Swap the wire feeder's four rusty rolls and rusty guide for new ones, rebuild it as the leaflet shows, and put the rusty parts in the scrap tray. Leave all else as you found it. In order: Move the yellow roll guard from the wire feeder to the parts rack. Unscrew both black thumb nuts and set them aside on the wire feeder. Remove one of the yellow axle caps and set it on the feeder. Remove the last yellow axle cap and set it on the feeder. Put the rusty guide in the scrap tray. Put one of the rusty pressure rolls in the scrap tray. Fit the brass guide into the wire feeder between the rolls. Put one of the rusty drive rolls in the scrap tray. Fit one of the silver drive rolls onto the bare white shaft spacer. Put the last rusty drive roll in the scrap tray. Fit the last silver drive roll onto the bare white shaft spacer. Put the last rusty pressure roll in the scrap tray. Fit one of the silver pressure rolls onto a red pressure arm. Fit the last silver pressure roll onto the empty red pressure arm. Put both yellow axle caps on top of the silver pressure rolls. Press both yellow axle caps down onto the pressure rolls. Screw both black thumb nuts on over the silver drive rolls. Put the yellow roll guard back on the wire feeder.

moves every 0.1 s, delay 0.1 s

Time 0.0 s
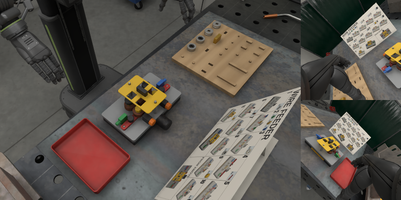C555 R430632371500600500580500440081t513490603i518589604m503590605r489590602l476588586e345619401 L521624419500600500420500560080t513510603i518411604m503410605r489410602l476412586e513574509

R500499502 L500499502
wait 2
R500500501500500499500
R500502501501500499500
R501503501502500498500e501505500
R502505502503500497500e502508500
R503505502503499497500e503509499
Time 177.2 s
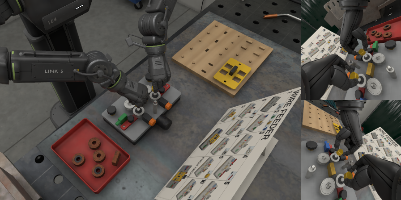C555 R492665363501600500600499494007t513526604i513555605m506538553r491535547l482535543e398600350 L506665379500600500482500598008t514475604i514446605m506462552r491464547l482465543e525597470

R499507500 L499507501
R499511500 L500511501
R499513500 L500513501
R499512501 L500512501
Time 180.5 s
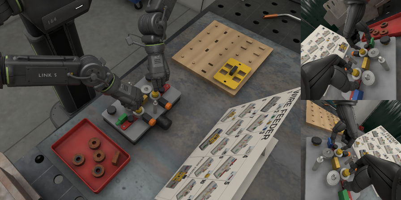C555 R487669363501600500600499494016t513519604i513559605m505537562r492534555l482533550e393602348 L505669384500600500482500598016t513481604i513441605m506463562r491466555l482467550e526599473

L500507502
L500509503i499500500
L500511503
L500511503
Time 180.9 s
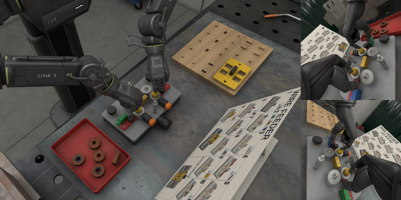C555 R486669363501600500600499494016t513519604i513559605m505536562r492534555l482533550e393602348 L505670384500600499482501598016t513481604i513441605m506463562r491466555l482467550e527600474

hold
Li500499501
hold
Li500499502
hold
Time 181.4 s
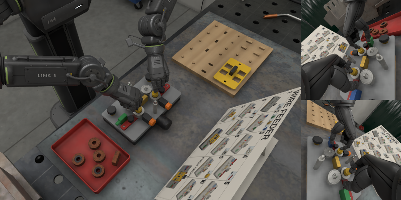C555 R486669363501600500600499494016t513519604i513559605m505536562r492534555l482533550e394602348 L505670384501600498482502598016t513481604i513441605m506463562r491466555l482467550e527600474

hold
Li500498501
R502500500
hold
R502500500
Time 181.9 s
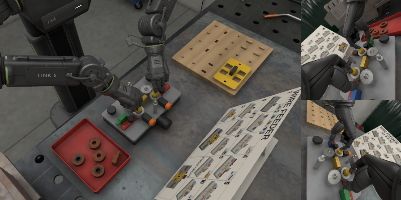C555 R487669363501600500600499494016t513519604i513559605m505536562r492534555l482533550e394602348 L505670384501600498482502598016t513481604i513441606m506463562r491466555l482467550e527600474

Li500498501
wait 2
R500502499 L500507502
R500504499 L500504502
R500506499 L500499502i500498500
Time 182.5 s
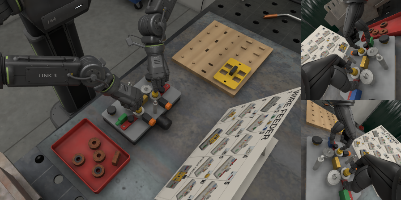C555 R487670363501600500600499494016t513519604i513559605m505536562r492534555l482533550e394602348 L505670384500600498482502598016t513481604i513440606m506463562r491466555l482467550e527600474

R500506500 L500495502
R499507500 L500492502
R498509501 L500490501
R497511501i500502501e502502500 Li500501500
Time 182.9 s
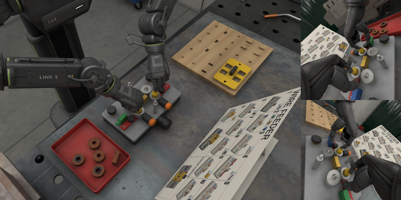C555 R487670363502600500600498494015t513519604i513558605m505536562r492534555l482533550e394603348 L505668385500600500482500598017t513481604i513439606m506463563r491466555l482467550e527599474

R497512500i500503501
hold
L500500500
hold
Ri500503502
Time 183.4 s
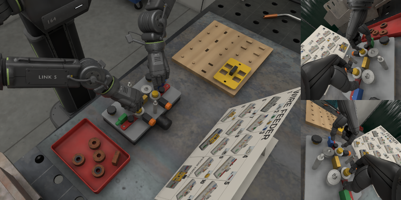C555 R487671363503600500600497494016t513519604i513558605m505536562r492534555l482533550e394603348 L505668385500600500482500598017t513481604i513440606m506463563r491466555l482467550e527598474

hold
Ri500504502
hold
Ri499505501
L501501498
hold
Ri499506501
hold
